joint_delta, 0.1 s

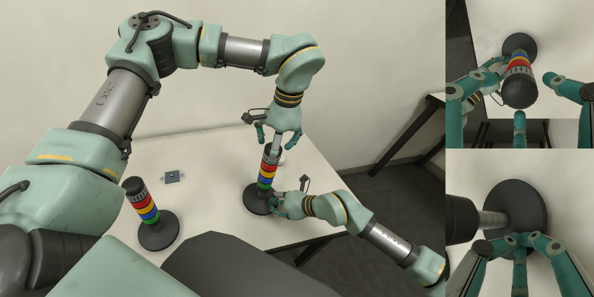R joints 52 28 -78 100 -137 57 -19, 478 38 774, 19 62 -76, -23 -72 -65, 0, tips 0 -5 147, 6 3 146, -4 3 146. L joints 107 24 -101 97 -107 102 110, 493 88 1019, 0 0 -100, 34 94 0, 67, tips 0 42 146, 36 -20 146, -36 -21 146. Torso joints 357. Base. Head 28 45. Camera 96 38 1394, 62 33 -71, 47 -88 0

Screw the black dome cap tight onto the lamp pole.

R497497498491499498498550t500532475i464480462m537478460 L482503526497474528814501t500500500i500500500m500500500 B500500500
